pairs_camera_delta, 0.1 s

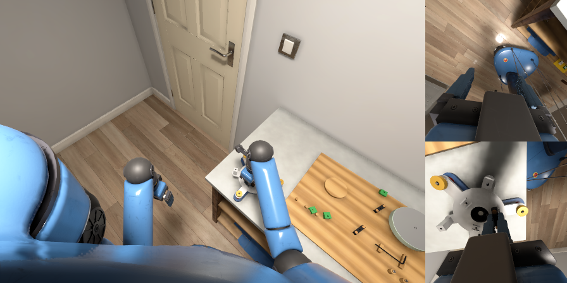R 148 157 808, 0 55 83, -69 60 -40, 11. L -201 204 737, 0 56 83, 95 26 -17, 94. Base. Camera 836, 0 -56 -83

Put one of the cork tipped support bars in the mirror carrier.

R: position x=+0 y=+5 z=+8 rotation rx=+0.1 ry=+0.0 rz=+0.0 grip=-11 | L: position x=+0 y=+0 z=+0 | base forward=+0 left=+0 turn_left=+0.0
